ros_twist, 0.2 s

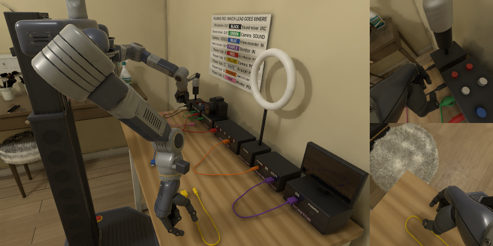R 265 -487 59, 56 -24 -79, -82 -27 -50, 20, tips 16 22 125, 15 71 126, 6 43 74, -10 40 66, -21 39 59. L 532 348 71, 25 -17 -95, 4 -98 18, 9, tips 17 -29 107, 18 -64 108, 6 -44 74, -10 -40 66, -21 -39 59. Base. Camera 131 -900 567, 27 87 -43, 96 -29 0

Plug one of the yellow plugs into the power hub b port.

right_twist: {linear: {x: 0.019, y: 0.011, z: 0.031}, angular: {x: -0.05, y: 0.23, z: 0.39}}
right_gripper: {position: 0.020}
right_thumb: {thumb_x: 0.000, thumb_y: 0.000, thumb_z: 0.000}
right_index: {index_x: 0.000, index_y: 0.000, index_z: 0.000}
right_middle: {middle_x: 0.000, middle_y: 0.000, middle_z: 0.000}
right_ring: {ring_x: 0.000, ring_y: 0.000, ring_z: 0.000}
right_little: {little_x: 0.000, little_y: 0.000, little_z: 0.000}
left_twist: {linear: {x: -0.071, y: 0.002, z: 0.038}, angular: {x: 0.13, y: -0.09, z: -0.59}}
left_gripper: {position: 0.009}
left_thumb: {thumb_x: 0.000, thumb_y: 0.000, thumb_z: 0.000}
left_index: {index_x: 0.000, index_y: 0.000, index_z: 0.000}
left_middle: {middle_x: 0.000, middle_y: 0.000, middle_z: 0.000}
left_ring: {ring_x: 0.000, ring_y: 0.000, ring_z: 0.000}
left_little: {little_x: 0.000, little_y: 0.000, little_z: 0.000}
cmd_vel: {linear: {x: 0.000, y: 0.000}, angular: {z: 0.00}}
